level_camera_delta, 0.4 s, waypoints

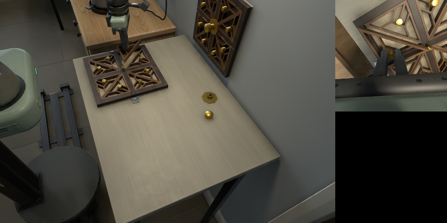R -136 512 709, 6 100 -3, 1 -3 -100, 12. Camera 1403, 3 79 62, 100 -4 0

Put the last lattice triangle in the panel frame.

R500523500500500500488
